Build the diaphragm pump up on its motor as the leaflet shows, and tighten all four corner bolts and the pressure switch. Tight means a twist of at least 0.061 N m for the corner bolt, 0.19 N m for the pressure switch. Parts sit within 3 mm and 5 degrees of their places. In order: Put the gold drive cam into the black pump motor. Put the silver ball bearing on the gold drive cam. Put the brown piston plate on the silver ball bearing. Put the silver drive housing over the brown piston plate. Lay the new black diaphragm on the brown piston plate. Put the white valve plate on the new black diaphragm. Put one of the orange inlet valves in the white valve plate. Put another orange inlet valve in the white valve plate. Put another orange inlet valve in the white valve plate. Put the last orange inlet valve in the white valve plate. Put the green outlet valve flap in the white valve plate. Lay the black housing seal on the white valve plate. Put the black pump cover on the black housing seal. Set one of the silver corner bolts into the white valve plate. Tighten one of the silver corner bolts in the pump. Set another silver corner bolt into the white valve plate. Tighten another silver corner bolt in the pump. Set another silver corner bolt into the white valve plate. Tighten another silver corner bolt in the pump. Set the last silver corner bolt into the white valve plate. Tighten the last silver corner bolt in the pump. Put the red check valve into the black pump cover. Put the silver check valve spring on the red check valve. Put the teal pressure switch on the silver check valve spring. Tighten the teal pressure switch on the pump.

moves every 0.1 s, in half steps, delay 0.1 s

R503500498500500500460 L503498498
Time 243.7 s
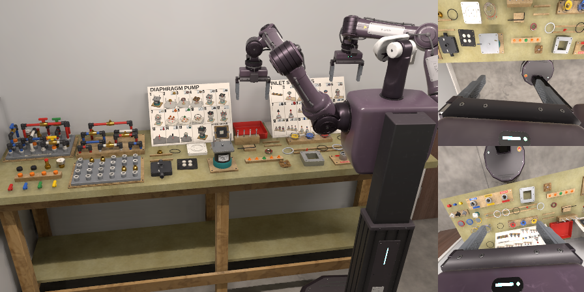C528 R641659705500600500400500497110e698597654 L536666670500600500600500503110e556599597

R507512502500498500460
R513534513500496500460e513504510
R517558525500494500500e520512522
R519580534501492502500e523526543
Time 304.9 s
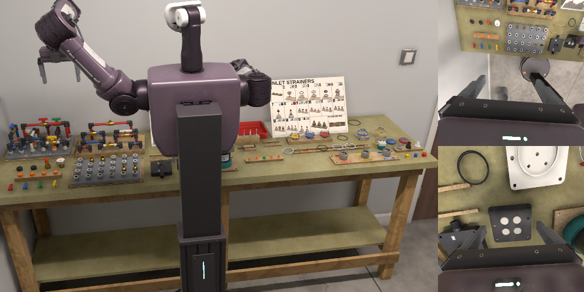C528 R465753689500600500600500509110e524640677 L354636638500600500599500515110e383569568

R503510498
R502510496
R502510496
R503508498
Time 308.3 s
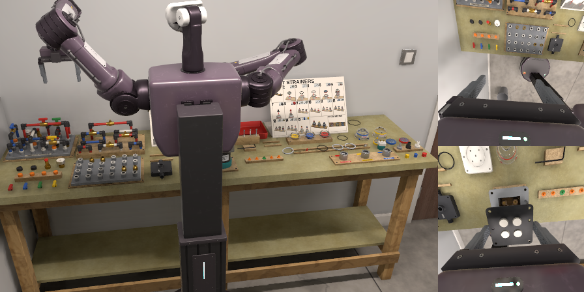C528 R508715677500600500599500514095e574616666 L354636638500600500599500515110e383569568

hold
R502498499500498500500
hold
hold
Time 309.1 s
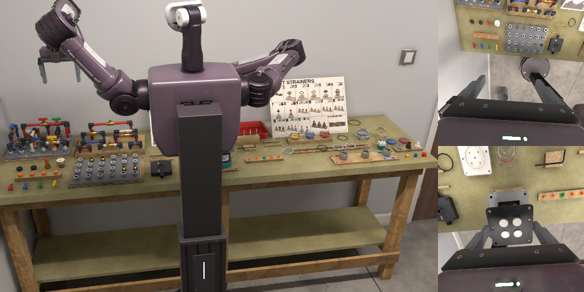C528 R507715681500600500599500515095e572616667 L354636638500600500599500515110e383569568

R498500520
R499502508
R501502502
hold
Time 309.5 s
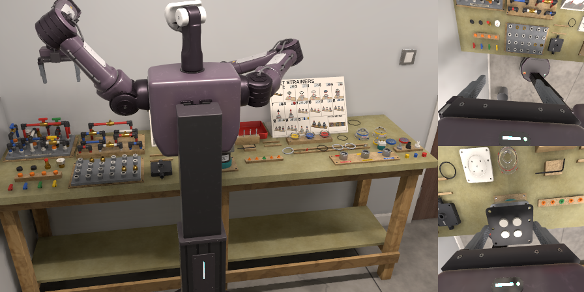C528 R506716685500600500599500515095e571616668 L354636638500600500599500515110e383569568

hold
hold
R503502498
R503506498e494496502
R503508498
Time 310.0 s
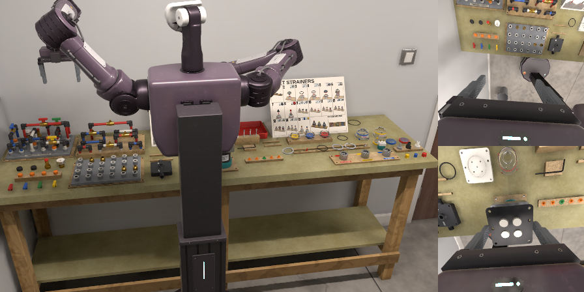C528 R506716685500600500599500515095e571616668 L354636638500600500599500515110e383569568

R502510499
R502512499
R500510497
R502510499
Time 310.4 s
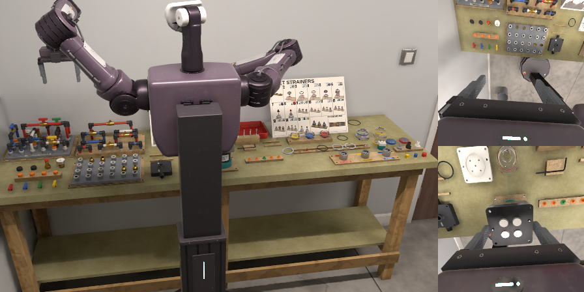C528 R506719685500600500599500515095e570617668 L354636638500600500599500515110e383569568

R502512499
R502510499
R502510499
R502510499
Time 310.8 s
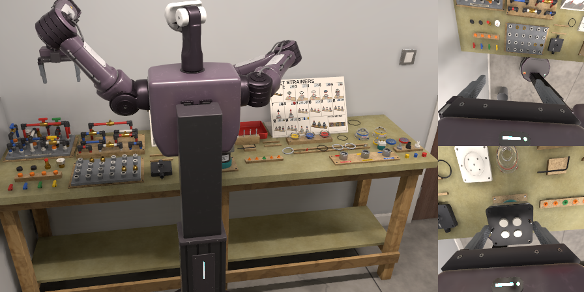C528 R506721685500600500599500515095e570618669 L354636638500600500599500515110e383569568

R502510499
R502510499
R502510499
R502508499
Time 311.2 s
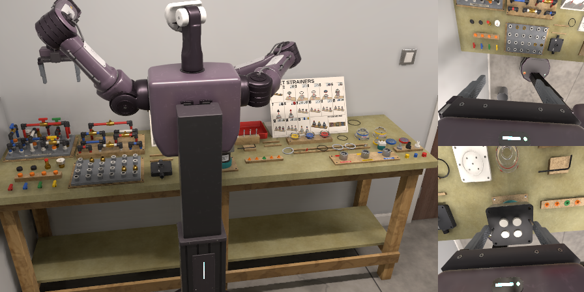C528 R506724685500600500599500515095e569620669 L354636638500600500599500515110e383569568

hold
hold
hold
R502502499
R502502499500500500514
